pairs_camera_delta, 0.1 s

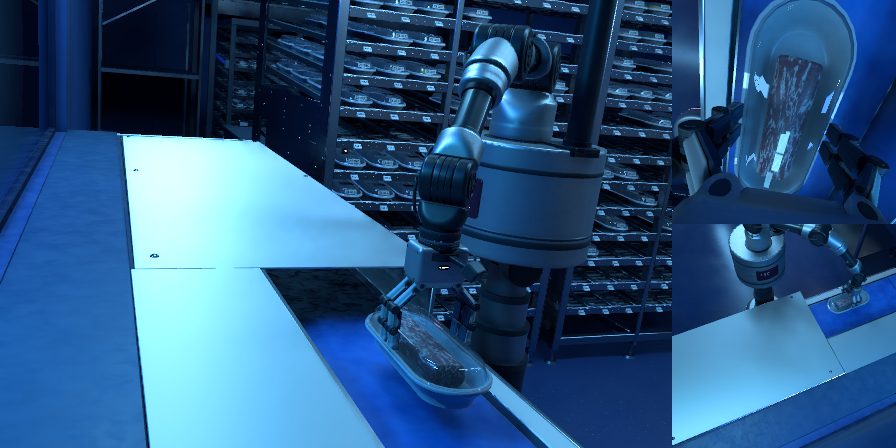R 142 183 1057, -10 96 24, -94 -1 -33, 112. Camera 1285, 10 -97 -24

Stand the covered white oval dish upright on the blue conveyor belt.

position x=+2 y=+15 z=-5 rotation rx=-0.4 ry=-0.5 rz=-0.4 grip=-11
